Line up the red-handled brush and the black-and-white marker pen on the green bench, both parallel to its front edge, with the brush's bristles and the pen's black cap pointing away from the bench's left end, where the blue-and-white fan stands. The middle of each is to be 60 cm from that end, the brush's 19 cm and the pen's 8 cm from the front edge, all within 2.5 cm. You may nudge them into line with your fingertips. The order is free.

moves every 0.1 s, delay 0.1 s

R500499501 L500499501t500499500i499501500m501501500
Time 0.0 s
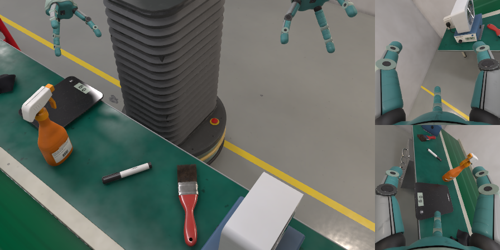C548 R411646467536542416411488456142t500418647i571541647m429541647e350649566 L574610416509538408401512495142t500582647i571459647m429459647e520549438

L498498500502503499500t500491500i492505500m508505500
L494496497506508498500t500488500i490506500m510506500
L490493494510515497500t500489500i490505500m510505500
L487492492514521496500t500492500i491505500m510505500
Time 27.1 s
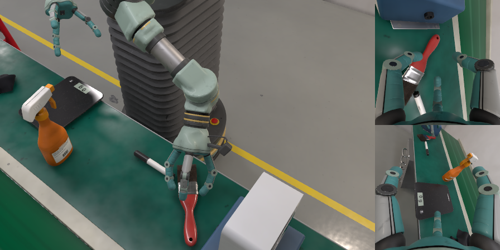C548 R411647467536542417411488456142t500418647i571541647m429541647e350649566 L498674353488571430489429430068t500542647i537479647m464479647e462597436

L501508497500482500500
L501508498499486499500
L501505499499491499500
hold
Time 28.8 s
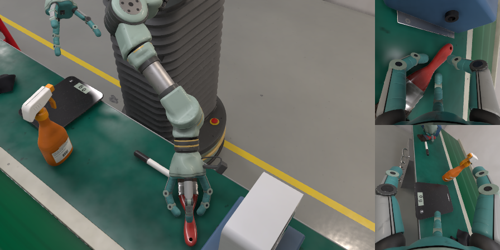C548 R411646467536542416411488456142t500418647i571541647m429541647e350649566 L500689346504571429504429429041t500529645i526487645m474487645e462610436

Lt500504501i503496502m497496502
Lt500507503i508494504m492494504
Lt500497502i499499503m501500503
L500502502t500490501i493503502m507503502
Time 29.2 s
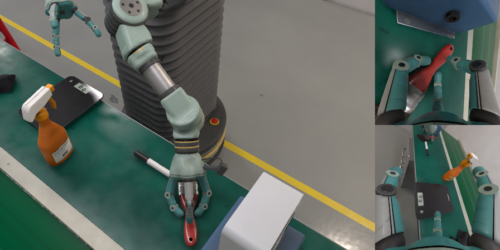C548 R411647467536542417411488456142t500418647i571541647m429541647e350649566 L500689346504571429504429429035t500529646i521489644m479489644e462610436

L500503502t500488500m508504501
L500503502t500488500i490504501m510504501
L501503502t500499499i498499499m502499499
L501503502t500497497i492501496m507501496
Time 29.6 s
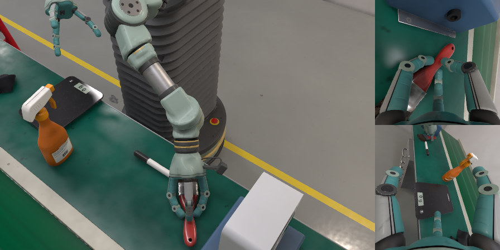C548 R411647467536542416411488456142t500418647i571541647m429541647e350649566 L500689346504571429504429429018t500515647i517494647m484494647e462611436

Lt500494495i486504491m514505491
L501502502t500489494i482506490m518506490
L500501503t500492496
L500501503
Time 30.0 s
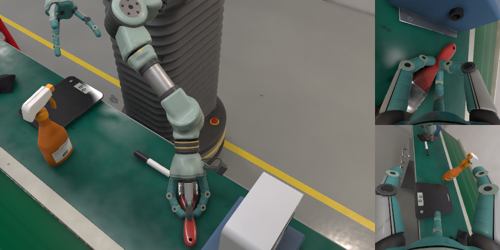C548 R411647467536542417411488456142t500418647i571541647m429541647e350649566 L500690347504571429504429429013t500511643i516496644m484496645e462611436

Lt500496498
hold
L500498503
L500493503
L500487502
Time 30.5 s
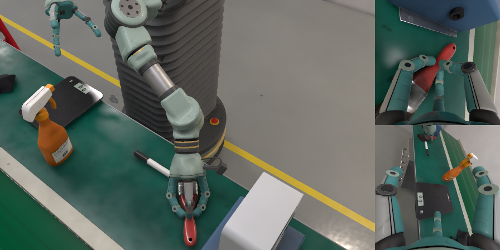C548 R411647467536542417411488456142t500418647i571541647m429541647e350649566 L500690347504570429504429430013t500511643i516497644m484497645e462612436

L501480501i482503491
L501478500m518504491
L501478501
L501483501
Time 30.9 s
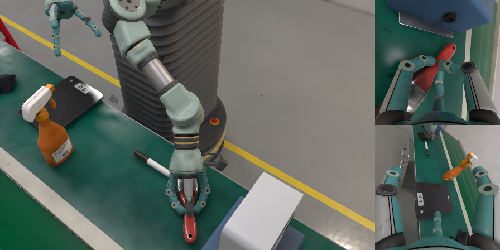C548 R411647467536542417411488456142t500418647i571541647m429541647e350649566 L500686347504571429504429429013t500511642i516496644m484496645e461607437

L501489501
hold
hold
hold
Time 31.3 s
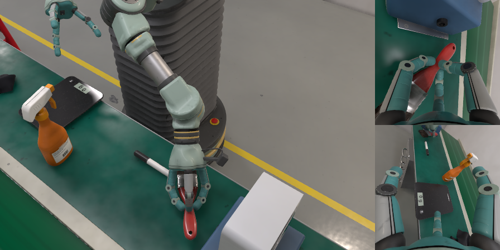C548 R411647467536542417411488456142t500418647i571541647m429541647e350649566 L500682347504571429504429429013t500510642i516496644m484496645e461604437

L497497502501496500500
L493496503500492500500
L487494505500487500500
L484494506500484500500
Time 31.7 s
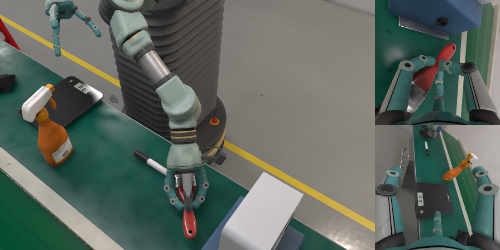C548 R411647467536542417411488456142t500418647i571541647m429541647e350649566 L499681347507571430508430429012t500510642i516496644m484496645e460603437

L480493508501480500500m519503490
L477493509500479500500
L477492507499482500500
L481493505499486500500t500497499
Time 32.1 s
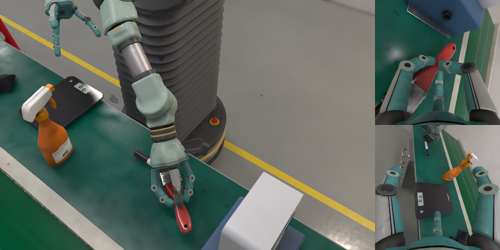C548 R411647467536542417411488456142t500418647i571541647m429541647e350649566 L492680350522571434523430432012t500510642i516496644m484496645e457596440

L484494504499489500500e511484494
L486496505500490500500e504494498
L486498507501489500500i481504491
L480500508501485500500e494508504
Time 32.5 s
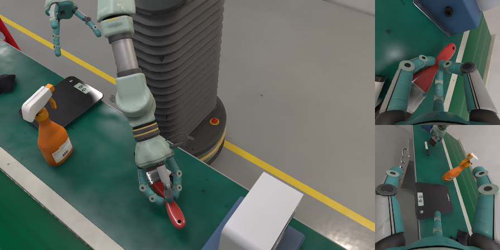C548 R411647467536542417411488456142t500418647i571541647m429541647e350649566 L487678351531570436531429437012t500510642i516496644m484496645e460589440

L474500509501481500500e491516504
L470503510501478500500
L470505511501477500500t500498499
L473509510500477500500e494540501
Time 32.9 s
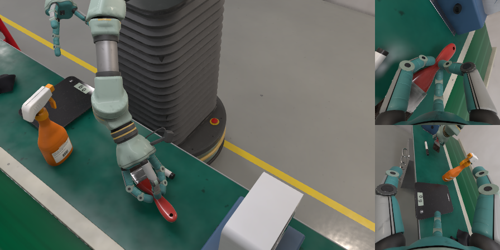C548 R411647467536542417411488456142t500418647i571541647m429541647e350649566 L479679353544571445544429445012t500510642i516496645m485495645e457592441

Re501500499 L478512509500480501500i481503490e497547499
L485518507500484501500e501547498
L490522506500490501500i480503490e502545498
L495522504
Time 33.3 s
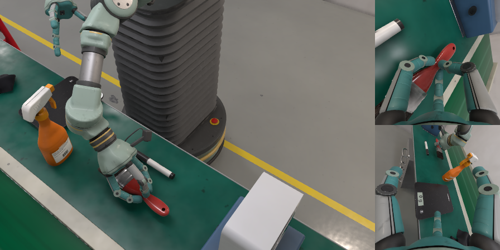C548 R411647467536542417411488456142t500418647i571541647m429541647e350649566 L472683356554571455555429455012t500510642i516495645m484496645e455605442

L498518502500498500500m519503490
L500511501
Lm520503490
hold
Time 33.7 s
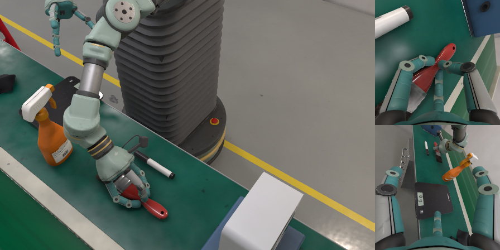C548 R411647467536542417411488456142t500418647i571541647m429541647e350649566 L470690356556571458557429457012t500510642i516495645m484495645e456614441

hold
Lt500499499
hold
hold
L502498502t500499500
L503498502
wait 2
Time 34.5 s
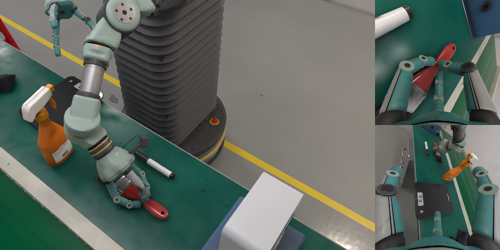C548 R411647467536542417411488456142t500418647i571541647m429541647e350649566 L471690356556571458557429457012t500510642i516495645m484495645e456615441

hold
L501497502i486504493m516502493
L501494502i495501498m506501498e499503501
L502487501t500501500i501500500m499500500e497498503
L503477501t500502500i501499500m498499500e493492506
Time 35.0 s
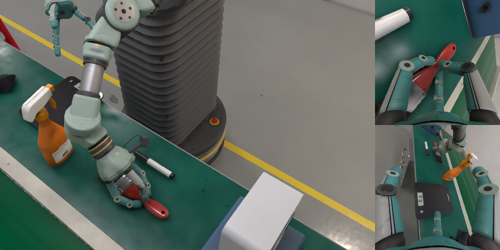C548 R411647467536542417411488456142t500418647i571541647m429541647e350649566 L471689356557571458557429458013t500510642i517495645m484495645e456614442

L506466500t500504501i502498500m497498500e492483506
L510457499t500505501i503498500m497498500e493473505
L516450498t500516503i510492501m490492501e497465503
L523448497t500525503i517487501m483487501e502460500
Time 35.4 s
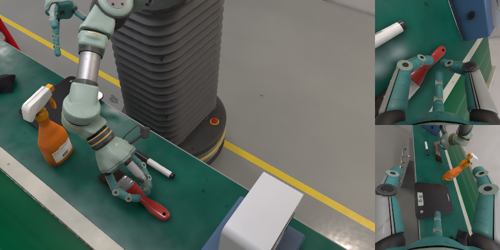C548 R411647467536542417411488456142t500418647i571541647m429541647e350649566 L472680356556571458557429457019t500514643i519493645m481494645e453608444

L528451496t500523503
L531457495i509492500m490492500
L529466495t500506500i504496500m496496500
L526474496
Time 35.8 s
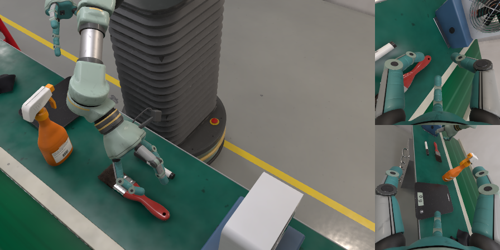C548 R411647467536542417411488456142t500418647i571541647m429541647e350649566 L480665355556571458557430457062t500539647i534481646m465481646e453594445

L517483498
hold
L504496500
hold
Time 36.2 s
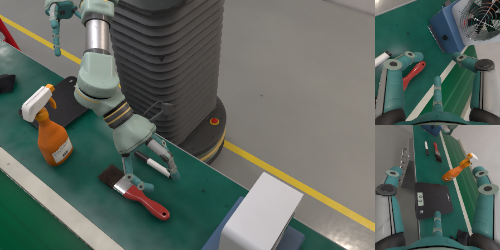C548 R411647467536542417411488456142t500418647i571541647m429541647e350649566 L486658353556571458557430457065t500541646i536480646m464480646e455589444

hold
hold
hold
hold
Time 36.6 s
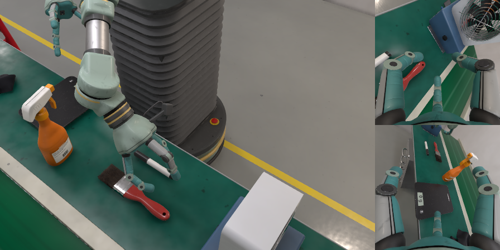C548 R411647467536542417411488456142t500418647i571541647m429541647e350649566 L486658353556571458557430457066t500541646i536480646m464480646e455589444

hold
hold
hold
hold
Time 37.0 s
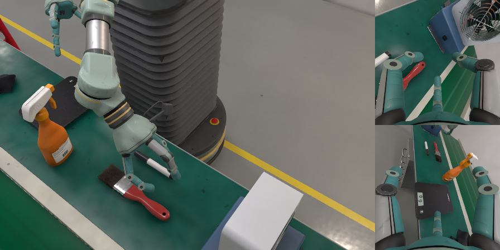C548 R411647467536542417411488456142t500418647i571541647m429541647e350649566 L486658353556571458557430457066t500541646i536480646m464480646e455589444

done
